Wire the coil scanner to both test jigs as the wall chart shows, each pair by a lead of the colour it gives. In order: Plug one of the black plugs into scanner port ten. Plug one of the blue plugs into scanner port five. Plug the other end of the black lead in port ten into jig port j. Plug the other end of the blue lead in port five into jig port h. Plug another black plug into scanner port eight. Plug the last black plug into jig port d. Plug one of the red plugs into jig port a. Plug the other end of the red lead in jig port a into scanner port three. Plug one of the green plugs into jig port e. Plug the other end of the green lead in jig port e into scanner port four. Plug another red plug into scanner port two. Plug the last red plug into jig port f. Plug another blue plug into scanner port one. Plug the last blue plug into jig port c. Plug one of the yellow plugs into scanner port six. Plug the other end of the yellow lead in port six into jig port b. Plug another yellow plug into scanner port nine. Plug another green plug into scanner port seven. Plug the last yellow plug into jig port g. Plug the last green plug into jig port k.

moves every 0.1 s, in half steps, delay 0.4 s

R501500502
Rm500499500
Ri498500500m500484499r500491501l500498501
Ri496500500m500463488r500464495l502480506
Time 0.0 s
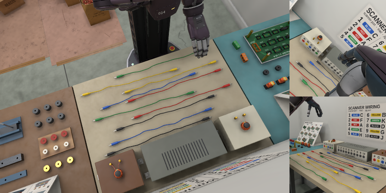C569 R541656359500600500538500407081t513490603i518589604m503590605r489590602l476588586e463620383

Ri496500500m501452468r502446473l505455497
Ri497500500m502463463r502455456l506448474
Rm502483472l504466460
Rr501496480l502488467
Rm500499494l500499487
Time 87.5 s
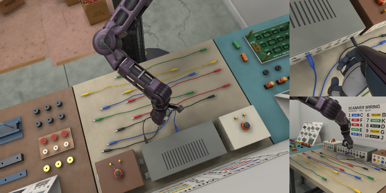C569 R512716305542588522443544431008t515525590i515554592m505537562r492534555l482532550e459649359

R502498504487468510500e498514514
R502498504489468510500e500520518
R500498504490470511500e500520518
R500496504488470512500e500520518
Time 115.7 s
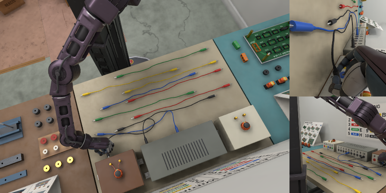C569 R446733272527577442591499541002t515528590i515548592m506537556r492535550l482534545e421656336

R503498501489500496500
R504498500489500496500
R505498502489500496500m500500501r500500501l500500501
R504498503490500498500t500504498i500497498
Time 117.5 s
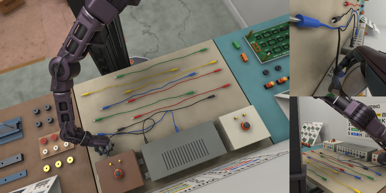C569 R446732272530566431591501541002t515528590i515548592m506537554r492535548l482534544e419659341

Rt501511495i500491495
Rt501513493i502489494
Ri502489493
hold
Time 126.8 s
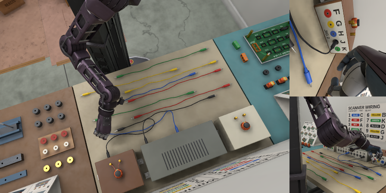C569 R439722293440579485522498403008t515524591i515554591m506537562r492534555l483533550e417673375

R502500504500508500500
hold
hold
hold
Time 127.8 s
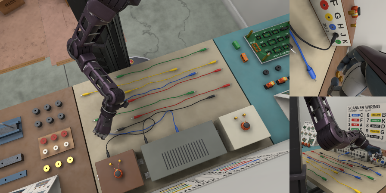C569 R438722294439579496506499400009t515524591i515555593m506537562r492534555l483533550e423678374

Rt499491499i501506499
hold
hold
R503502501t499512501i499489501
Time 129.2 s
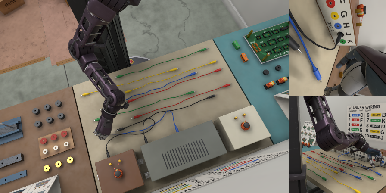C569 R438727294439579496506499400028t513511605i512566605m506537563r492534555l483533550e424679375

R503508501t500505499i501493499m500500499
Rt500502500i500499500m499500500
hold
hold
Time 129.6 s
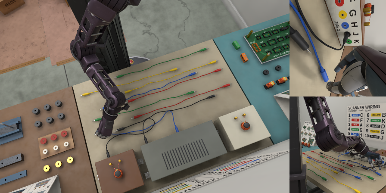C569 R438732294439579496507500400013t513521605i512557605m506537563r492534555l483533550e425680374

hold
R503502501
R503506501498500501500
R505512502
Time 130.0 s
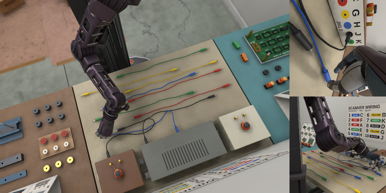C569 R438733294439579496507500400010t513523605i513554605m505537562r492534555l483533550e426680374

R505514502
R505514502
R505512502497500499500
R504510503
R503506501
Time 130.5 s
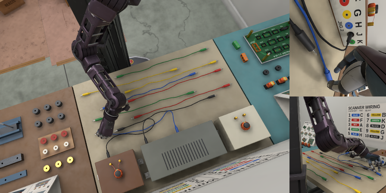C569 R438735294439579496507500400010t513523605i513555605m505537563r492534555l483533550e426680375

R503504501
hold
R503500501
hold
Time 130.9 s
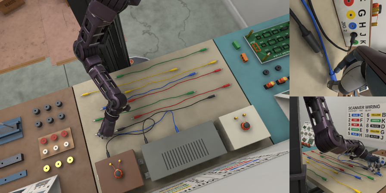C569 R439737294439579495507499400010t513523605i513555605m505537563r492534555l483533550e428681375

hold
R503500501
R503502501
R503504501
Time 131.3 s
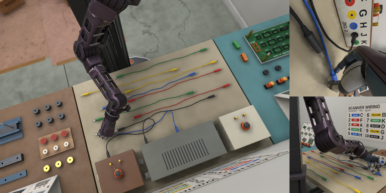C569 R439737294439579495507499400010t513523605i513555605m505537563r492534555l483533550e428681375

R501504502
hold
R501502502
hold
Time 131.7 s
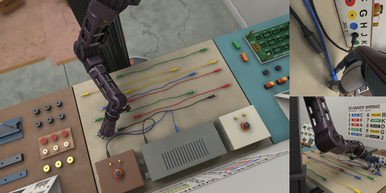C569 R439738294439579495507499400010t513523605i513555605m505537563r492534555l483533550e428682375

hold
Rt501506500i501495500
hold
Rt501507500i501494500
Rt501507499i501492499
Rt501506499i501492499
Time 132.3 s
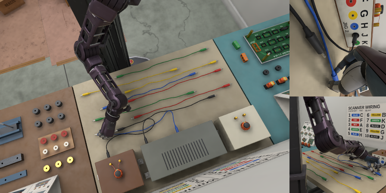C569 R439738294439579495507499400010t512523605i513555605m505537563r492534555l483533550e428682375

Rt500503499
Rt500505498i501492497m500500499
R499500503t501508497i502489496m501500497r500500498l500500498
hold
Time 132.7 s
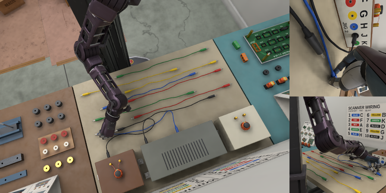C569 R439738294439579494507498400002t512530605i513552606m505537562r492534555l483533550e428682375

Rt501509498m500500497r500500497l500500498
Rt501506498i501493498m500500497l500500498
R503498501t501505499i501494499r500500498l500500498
R501498502t501506498m500500498r500501498
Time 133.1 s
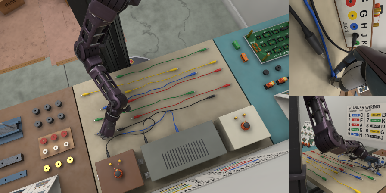C569 R439738294439579495507498400001t512530604i513550606m505537561r492534554l482533549e428682375

R501496502i501494498
R501492502
R504486503
R504480503
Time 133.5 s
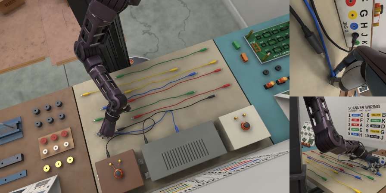C569 R439738294439579495507499400001t513530605i513550606m505537558r492534552l482533547e428682375

R503478501
R501480502
R502480499
R501484502
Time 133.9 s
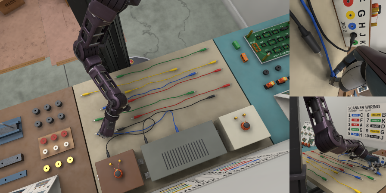C569 R439736294439579495507499400001t513530605i513550606m505537557r492535551l482533546e428681375

R503486501
R501490502
R503492501
hold
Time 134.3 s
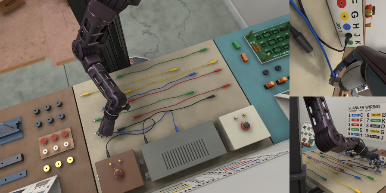C569 R439732294439579495507499400001t513530605i513550606m505537557r492535551l482533546e427681375

R503498501
hold
hold
Re486488484
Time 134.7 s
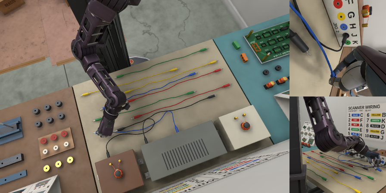C569 R439731294439579495507499400001t513530605i513550606m505537557r492535551l482533546e426680375

R503498501e464468462
Re448450441
Re448440427
Re457438423
Rt501507498i501493498e467434421
Rt501508498l500501499e477434418
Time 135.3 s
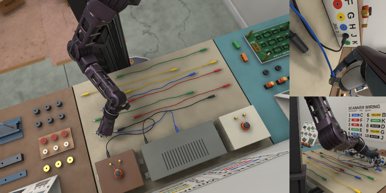C569 R439730294439579495507498400001t513530605i513550606m505537557r492535551l482533546e423678372

Rt501509498i501492498m500500499r500500499e488434415
Rt501509497i501491497m500500498r500501498e499434414
Rl500500499e510436413
Rl500500499e520436415
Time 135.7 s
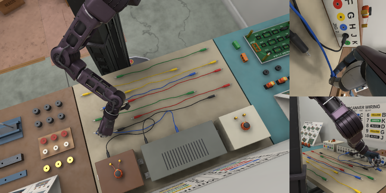C569 R439731294439579494507498400001t513530605i513550606m505537557r492535551l482533546e414666358

Rm500500499e530440417
Re541442419
Re551446421
Re558450426
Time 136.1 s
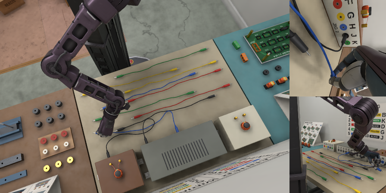C569 R439731294439579494507498400001t513530605i513549606m505537555r492535549l482534545e414653342

R503500501e565456432
Re570462438
Re572466446
Re568472457
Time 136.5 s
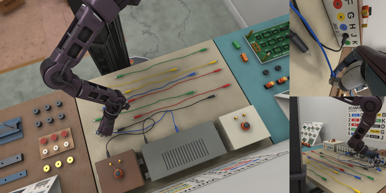C569 R439731294439579494507498400001t513530604i513549606m505537555r492536549l482534544e421642327

Re562478466
Ri501492498e551484476
R503496501500498500500t500508498i501493498
R503496501500494500500t500506499i501494499e520492491
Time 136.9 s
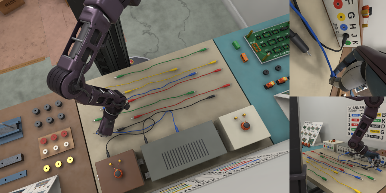C569 R439731294439579494507498400001t513530604i513549606m505537555r492536549l482534544e434635315

R502496504503486501500m500500501r500500501l500500501
R504494500503482501500t501506498i501494498m500500502
R504492500501474502500r500499501
R506492499500470500500e511492495
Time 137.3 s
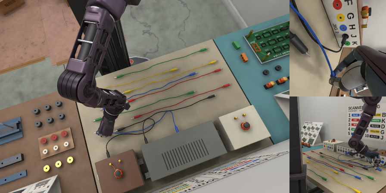C569 R439730294439579494508498400001t513530604i513550606m505537555r492536549l482534544e444631310

R506492499500466500500
R507490497500466500500
R506490499500466500500
R506490499500466500500
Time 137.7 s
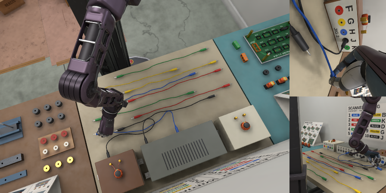C569 R440729294440579486521499402001t513530605i513550606m505537556r492535550l482534545e445630309

R505492497500466500500
R505490497500464500500
R505490497500466500500
R505490497500466500500
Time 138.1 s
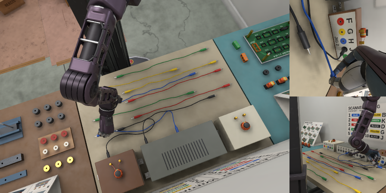C569 R441728293445579473543499410001t513530604i513550606m505537557r492535550l482534545e447628308

R505492497500466500500
R505492497500466500500
R505492497500464500500
R505492497500466500500
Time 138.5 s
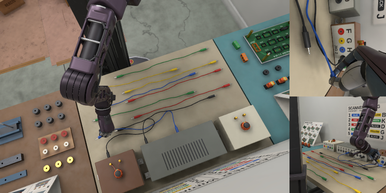C569 R442726292452579462562500422001t513530604i513550606m505537557r492535550l482534545e447626308

R507496497500466500500
R506498495500466500500
R506500495499466498500
R508500494499466498500
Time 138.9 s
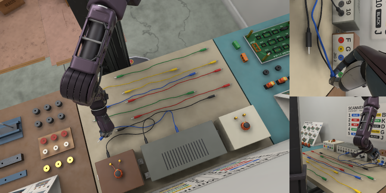C569 R443725291463579452579500439001t513530604i513550606m505537557r492535550l482534545e448625307

R508500494500466500500
R508502494500466500500
R507502492500466500500
R507502492500466500500
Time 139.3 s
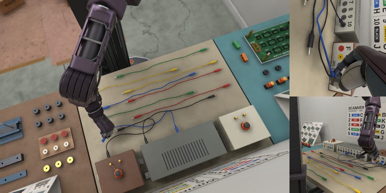C569 R444725290475579444591499458001t513530604i513550606m505537557r492535550l482534545e447625308

R507500492500466500500
R509500491500466500500
R509502491500464500500
R509502491500464500500e499510503
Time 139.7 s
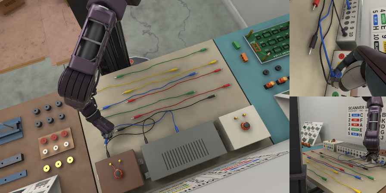C569 R446725288488579440598499480001t513530604i513550606m505537557r492535550l482534545e446626308

R510502493500466500500
R511500490500466500500
R507502492500468500500
R507504492500472500500
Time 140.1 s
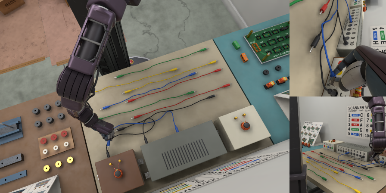C569 R447726286503579439600499503001t513530604i513550606m505537557r492535550l482534545e445626309

R509510491500480500500
R509516487498486501500
R507518488
R505516491
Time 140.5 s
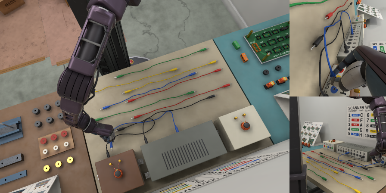C569 R449726285516579441597499525001t513530604i513550606m505537557r492535550l482534545e444628309

R505510496
hold
hold
R502498504
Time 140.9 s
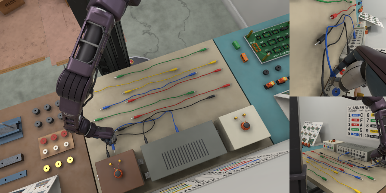C569 R450729282521579442594500534001t513530604i513550606m505537557r492535550l482534545e442632310

hold
R500498500500498500500
R500496496500492500500
R499496494500490500500
R501498493501492502500
R502498495
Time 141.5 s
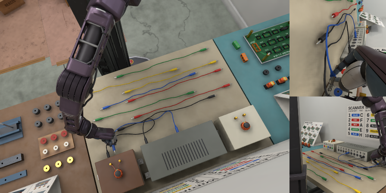C569 R451730282521579442594500533001t513530604i513550606m505537557r492535550l482534545e441633311

R505498496
R505498496
R505498496
R503498496
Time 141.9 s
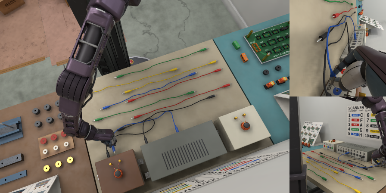C569 R450730280524579444592500538001t513530604i513550606m505537557r492535550l482534545e441634311

R503498496
R505498496
R505498496
hold
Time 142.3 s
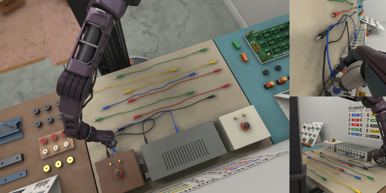C569 R451730279523579444592500538001t513530604i513550606m505537557r492535550l482534545e441634311

hold
R502500499t499506498r500500501
hold
hold
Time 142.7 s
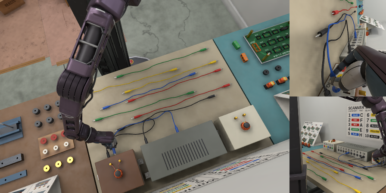C569 R451730278523579444592500538001t513530604i513550606m505537557r492535550l482534545e441634311

hold
Rt500510497i502490497
Rt500514495i502486495m500500499r499501498l500500499
Ri502485495m500500498
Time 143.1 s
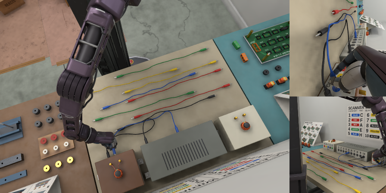C569 R451730278523579444592500538001t513530604i513550606m505537557r492535551l482534545e441634311

Rt500514495l500501498
Rt501514495m500500498r500501498
Rm500500498
hold
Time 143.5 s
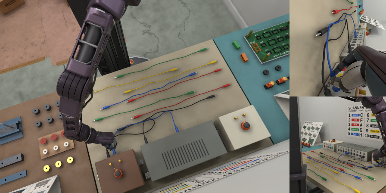C569 R451730278523579444592500538000t513531604i513549606m505537556r492535551l482534545e441634311

Rt501516494i503484494r500500499
R504498500t502520492i504480491
R505498496t502523490i504478489
R506498493t501515495i502485494l500500499
R506500490t501517493i503484493
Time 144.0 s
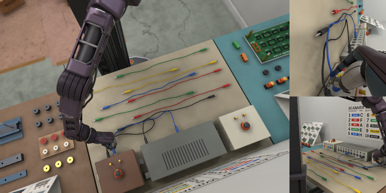C569 R451730278523579444592500538000t512531604i513549606m506538553r491536548l481535543e441634311

R506500490t501520492i503481492
R506500490t502523490i504478490
R506500490t502525488i504475487
R508500489t502526487i503472485
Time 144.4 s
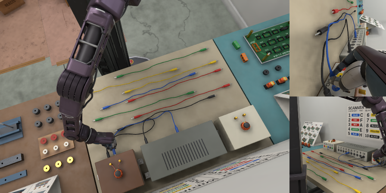C569 R451730277523579444592500538000t513531604i513548606m506537553r491536547l481535543e441634311

R507500488t502527486i504471484
R508500485i505471484
R508502485t501522489i504475487
Rt500516493i503480491l501500501
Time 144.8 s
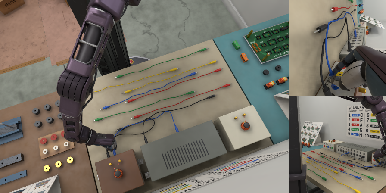C569 R451730276523580444592500538000t514532604i515549606m506537553r491536547l481535542e441635312

hold
Rt501514494m500500501r500500501l501499501
Rt502515493i503482491l500499501
hold
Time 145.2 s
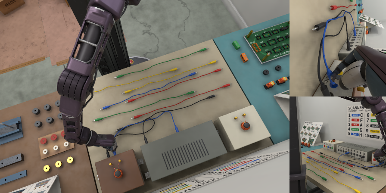C569 R452729275524579444592500538000t513537602i514545604m506537553r491536547l481535542e441635312

R503506496t501509496i502488494m500500502r500500501l500500501
R501506502t500497500i500500499m500498504r500497503l500499503
R500506509t499489502i498508501m500499504r500499504l501499505
R498506514t499487502i498510501m500500503
R494504520t500487502i498510501m500500502r500500502l500499503
R493502523t501491501m500500502r500500502
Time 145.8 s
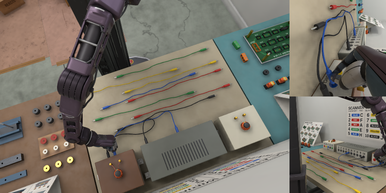C569 R452729275524579444592500538000t513537603i514545604m506537554r492536548l482534544e441635311

R495500522t501498500i500501500l500500501
R498500519t500501500m500500502r500500502
hold
Rt500502500i500499500m500500502
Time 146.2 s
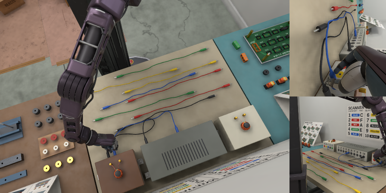C569 R452730276523579444592500538007t512525604i513553605m506537558r492535552l482533549e441635311

Rr500500501
hold
hold
R503502501
